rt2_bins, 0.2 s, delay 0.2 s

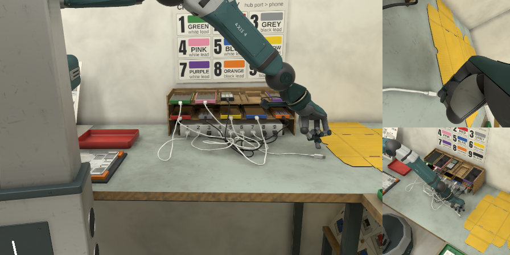R 74 -741 863, -27 -13 -95, 39 -92 2, 0, tips 21 44 80, 17 47 124, 6 43 74. Base. Camera -713 -262 1178, 95 -14 -29, -15 -99 -3

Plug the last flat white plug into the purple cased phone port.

0 129 128 128 126 133 136 255 128 128 128 128 128 128 128 128 128 128 128 128
